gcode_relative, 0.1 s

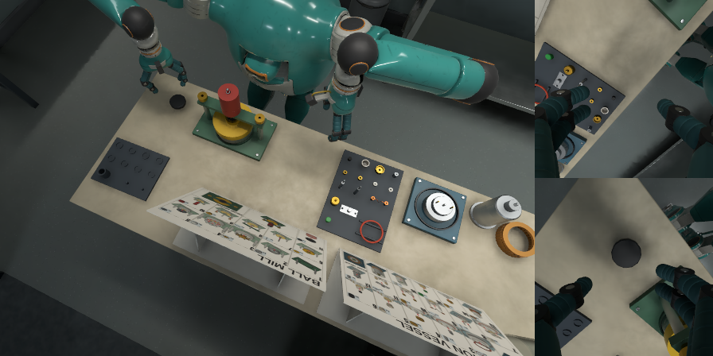R 328 -250 125, 0 0 -100, -75 66 -1, 69, tips 0 -44 145, 12 42 146, -12 43 147. L 324 265 243, 0 0 -100, -83 -56 0, 73, tips 0 46 145, 12 -45 146, -12 -45 146. Base. Camera 756 271 917, -31 -13 -94, -39 92 0

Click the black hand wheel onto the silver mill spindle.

T1 G91 G1 X-1.4 Y-0.9 Z-11.1 A0.0 B0.0 C0.0 S69.3
T2 G91 G1 X0.0 Y0.0 Z0.0 A0.0 B0.0 C0.0 S73.8
